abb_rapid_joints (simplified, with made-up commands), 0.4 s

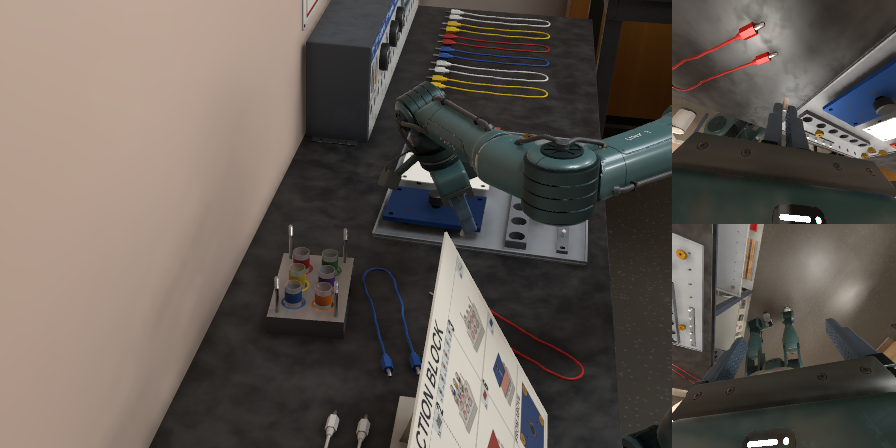R joints 107 41 -70 106 -67 115 -107, 382 -165 327, 0 0 -100, 0 -100 0, 110. L joints 89 107 -95 104 111 -91 72, 255 490 101, -9 -38 -92, 97 -24 0, 7. Torso joints 407. Base. Camera -882 1143 889, 79 -31 -52, -35 -94 2
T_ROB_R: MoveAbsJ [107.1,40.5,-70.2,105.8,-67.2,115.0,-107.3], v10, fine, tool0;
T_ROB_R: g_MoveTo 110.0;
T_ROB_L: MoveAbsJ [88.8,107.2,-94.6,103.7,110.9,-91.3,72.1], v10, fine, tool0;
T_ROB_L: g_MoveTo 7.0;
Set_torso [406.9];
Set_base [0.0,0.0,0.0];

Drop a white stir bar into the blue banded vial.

T_ROB_L: MoveAbsJ [88.5,104.1,-89.9,82.9,100.4,-96.9,50.0], v400, fine, tool0;
T_ROB_L: g_MoveTo 6.1;
